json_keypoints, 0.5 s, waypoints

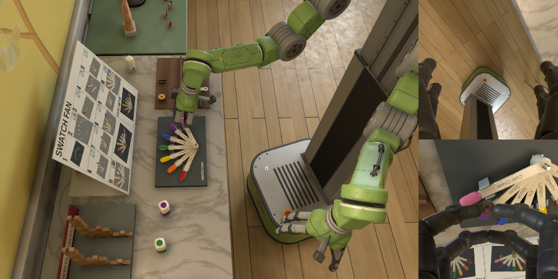R 560 -137 872, 28 3 -96, 28 95 11, 11, tips 18 -14 131, 18 13 130, -18 5 130, -18 -7 130. L 386 397 1014, 16 -2 -99, 61 -79 11, 126, tips 18 74 147, 18 -74 147, -18 -74 147, -18 74 147. Base. Camera 704 535 1898, -18 -48 -86, -95 32 2
{"right": {"points": [526.9, -140.5, 986.9, 555.5, -151.9, 869.8, 564.4, -122.0, 873.3], "thumb": [18.4, -14.3, 130.5], "index": [18.4, 13.0, 130.5], "middle": [-18.4, 5.0, 130.4], "ring": [-18.4, -6.7, 130.3]}, "left": {"points": [366.6, 399.1, 1132.8, 430.5, 339.5, 1022.8, 341.8, 454.3, 1006.1], "thumb": [18.4, 74.0, 146.6], "index": [18.4, -74.1, 146.5], "middle": [-18.4, -74.1, 146.5], "ring": [-18.4, 74.1, 146.5]}, "base": [0.0, 0.0, 0.000]}

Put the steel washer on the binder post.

{"right": {"points": [551.3, -56.6, 976.0, 550.0, -66.2, 856.0, 556.0, -47.1, 856.1], "thumb": [18.4, -12.0, 129.2], "index": [18.4, 8.3, 127.8], "middle": [-18.4, -0.4, 127.1], "ring": [-18.4, -1.0, 127.0]}, "left": {"points": [366.9, 399.6, 1132.6, 430.9, 339.9, 1022.6, 342.2, 454.7, 1005.8]}}
